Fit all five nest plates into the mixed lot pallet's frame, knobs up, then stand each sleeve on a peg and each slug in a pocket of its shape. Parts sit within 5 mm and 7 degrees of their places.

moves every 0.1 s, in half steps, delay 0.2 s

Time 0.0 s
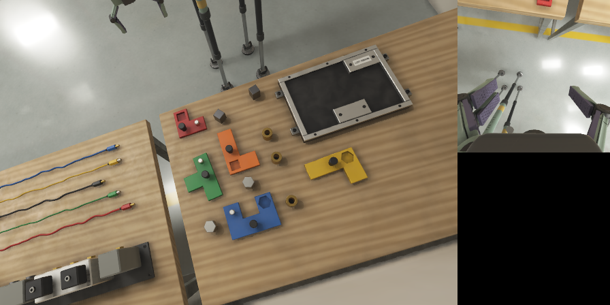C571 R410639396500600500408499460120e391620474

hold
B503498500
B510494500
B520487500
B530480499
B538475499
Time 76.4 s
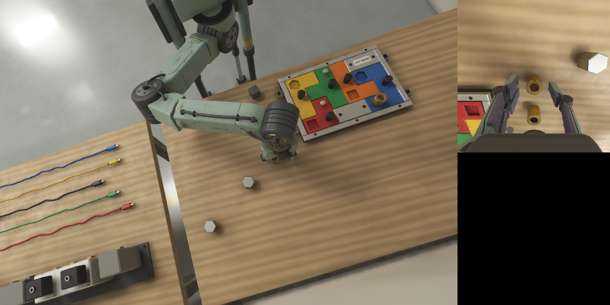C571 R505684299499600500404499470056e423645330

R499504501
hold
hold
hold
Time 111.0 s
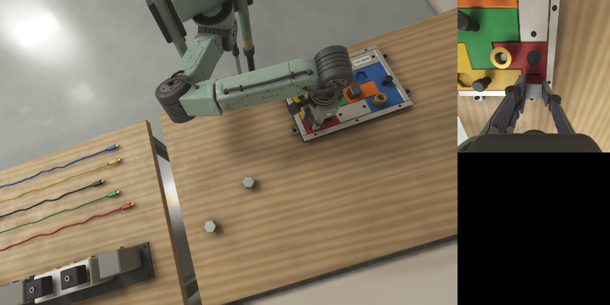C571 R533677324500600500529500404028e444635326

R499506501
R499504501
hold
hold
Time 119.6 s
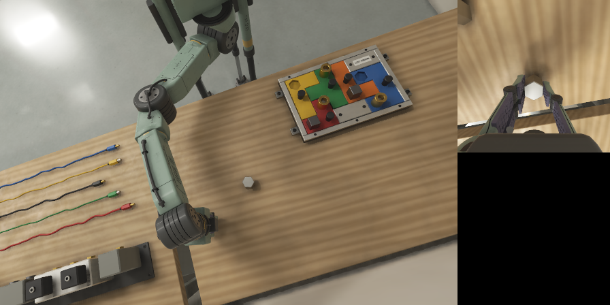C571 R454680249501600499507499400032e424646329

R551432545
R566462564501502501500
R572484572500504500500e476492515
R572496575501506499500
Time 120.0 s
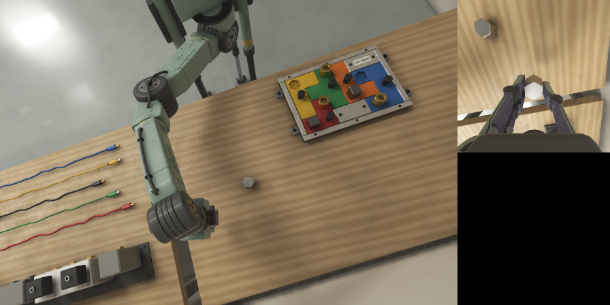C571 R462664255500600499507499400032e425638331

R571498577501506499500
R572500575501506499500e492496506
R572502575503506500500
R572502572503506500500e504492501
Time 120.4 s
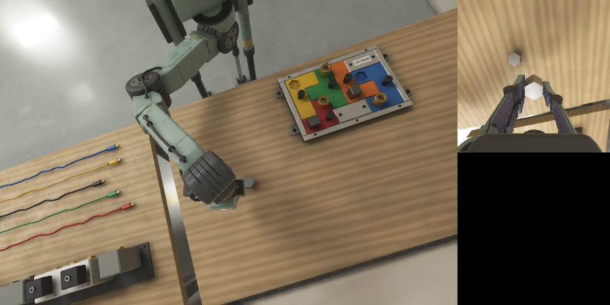C571 R479663273500600498502498400032e421638334

R576504574501508499500
R579502571501508499500e518488496
R582500568501508499500
R580498569501508499500e533484493
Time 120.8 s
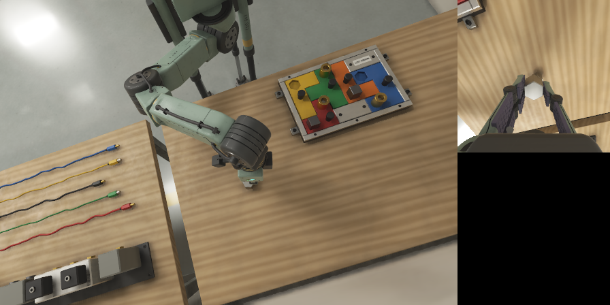C571 R495664289500600499497499400032e423636333

R579500571501508499500
R579500574501508499500e538482493
R579500577501506499500
R578498575501506499500e547478496
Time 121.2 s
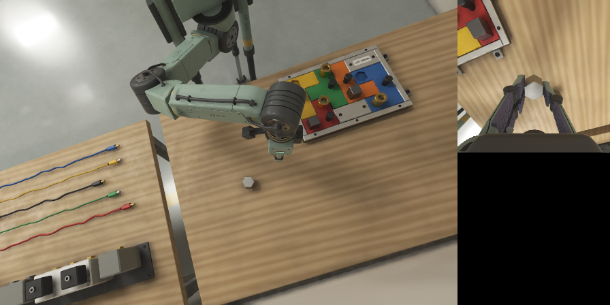C571 R510664302500600499492499400032e431632332

R576496574501508499500
R578498572501508499500
R579498571500506500500e568502483
R575496569500506500500
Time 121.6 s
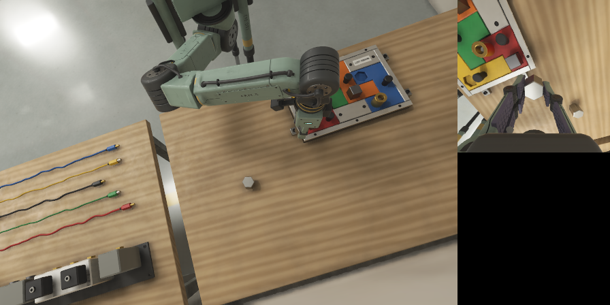C571 R527664318500600499486499401032e443628330

R572494569501506499500
R572494569501506499500e572500496
R575496569500506500500e582510495
R575500572500506500500
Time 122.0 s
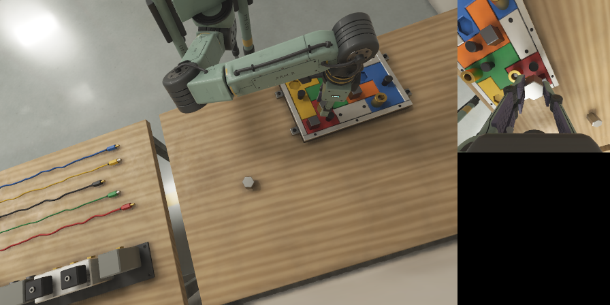C571 R543663333500600500482500402032e458628328

R578502578
R575502578500504497500e583500513
R571506571e585514512
R568516565
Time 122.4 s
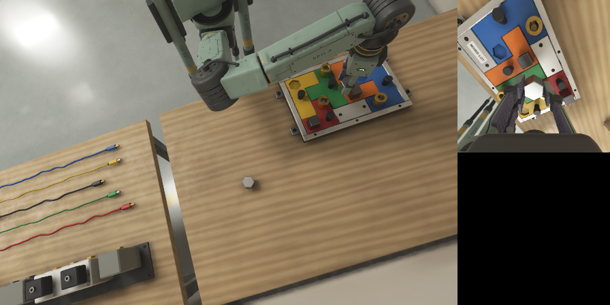C571 R559664349499600499478499402032e477628330

R559526557
R538542538
R513552516
R501544501e496516490
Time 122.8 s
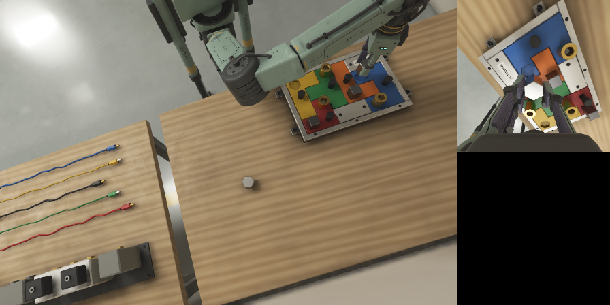C571 R573670363500600499477499403032e491631333

R499530499
hold
hold
R500498500
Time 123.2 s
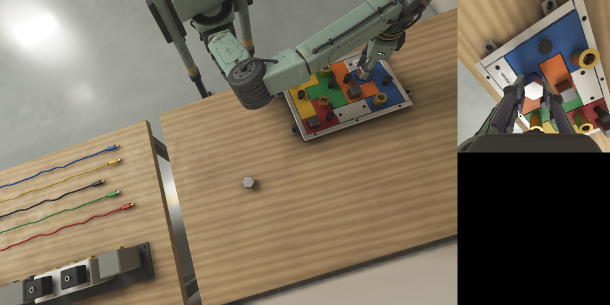C571 R573677363500600500477500403032e490634331

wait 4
R501500499
R503502500
R503504500
R500504500
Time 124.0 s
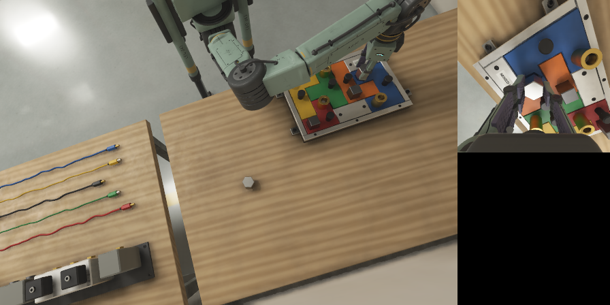C571 R573677363500600500477500403032e491634331

R499506501
R500508500
hold
hold
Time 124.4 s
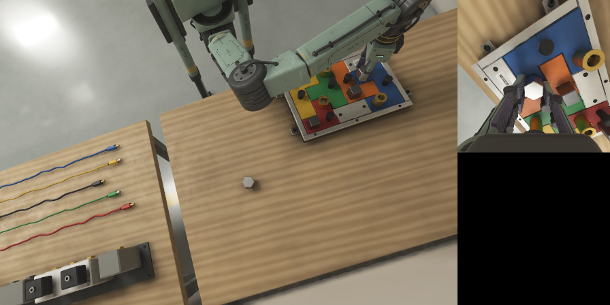C571 R573679363500600500477500403032e491635331

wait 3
R499500501
R499502501
R499504501
R499504501
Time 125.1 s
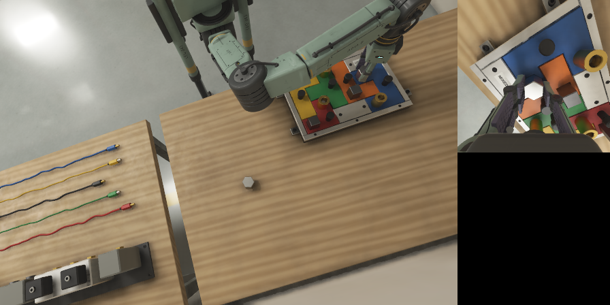C571 R573679363500600500477500403032e491635330

hold
hold
hold
hold
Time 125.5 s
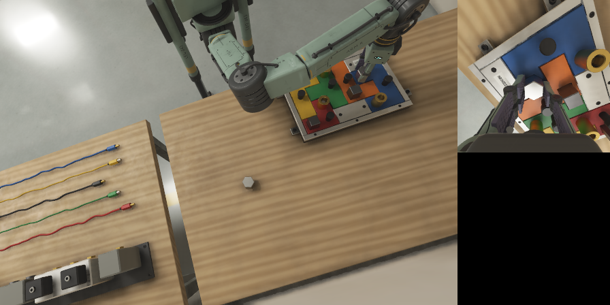C571 R573680363500600500477500403032e491636330

hold
hold
hold
hold
hold
R499500501500500500521
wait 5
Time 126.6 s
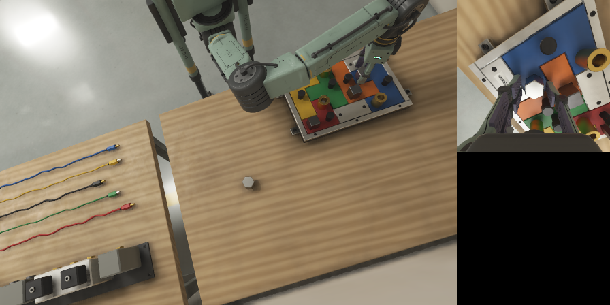C571 R573680363501600500478500403053e490636330

hold
hold
R500486500
R500468500
R497444497500502500500e499472513
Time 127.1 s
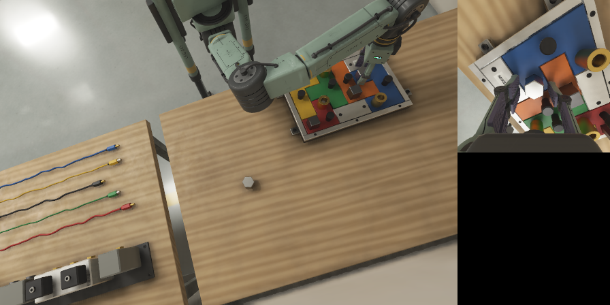C571 R573679363500600500477500403053e491635330

R492430489500504500500
R468444470500508500500
R445472450500510500500e441488486
R434492442500514500500
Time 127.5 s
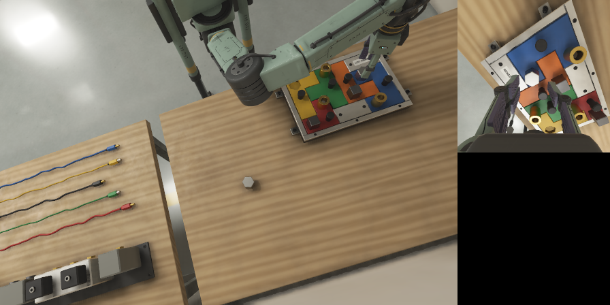C571 R570667361501600500475500403053e488630332

R434498442499516501503
R437502442500518503500
R435502438501520501500e426504489
R431502433500522500500
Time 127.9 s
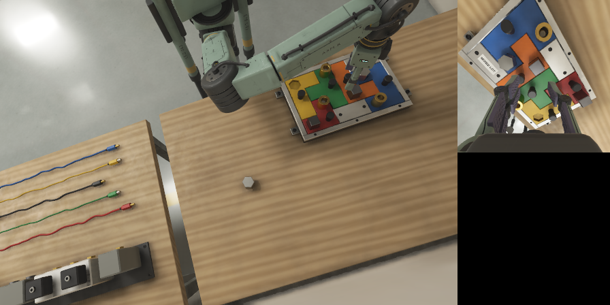C571 R556666348500600499464499407056e472631328

R429500438499520501500
R428498436500522503500
R432494438501522501500e432502503
R432496435500524500500
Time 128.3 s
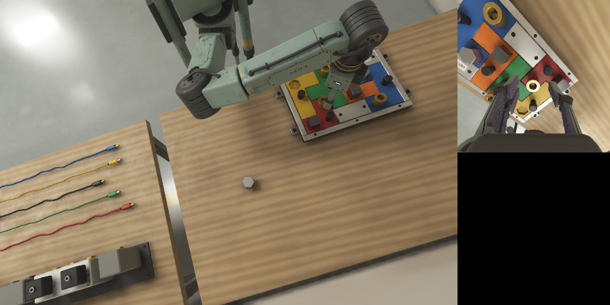C571 R541666334500600499449500414056e456633326

R429500432499524501500
R429504435499524501500
R431504439500524500500e439506513
R432504443500522500500
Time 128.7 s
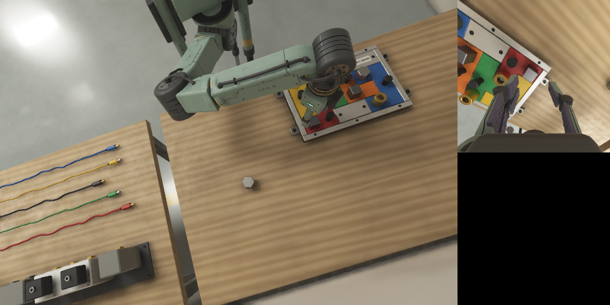C571 R524666319500600500433500425056e441635327

R432502440499522501500
R434500439499522501500
R431498436501522501500e459502515
R434496439500518500500
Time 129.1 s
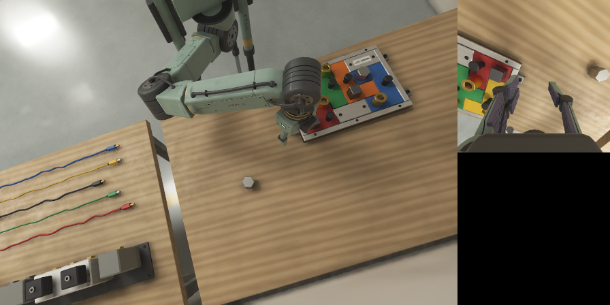C571 R510666306500600500422500437056e430637330

R434498439499516501500
R434500439499516501500
R431504436500514500500e475506511
R432508438500510500500
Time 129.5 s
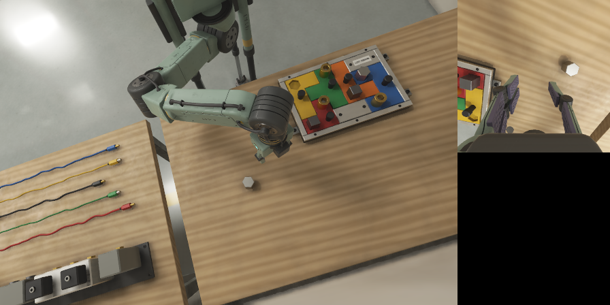C571 R497666294500600500415500447056e422638333

R437518442499508501500e475498514
R452544457e473496515
R472564474
R489568489e482528501
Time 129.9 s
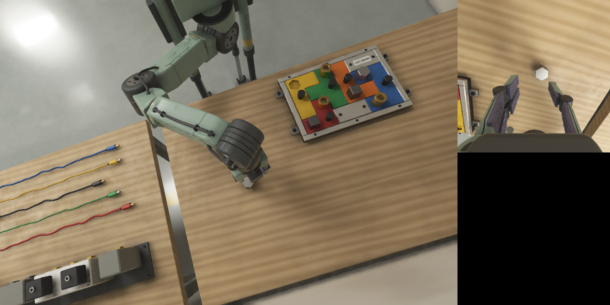C571 R483672282500600500412500452056e417639335

R499560496
R500542500
R500528503
R499514501
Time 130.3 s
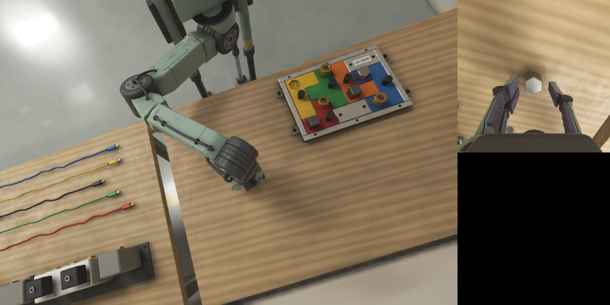C571 R482684281500600500412499452056e414644335

hold
hold
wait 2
R503500497500500500493
R503500494500500500460
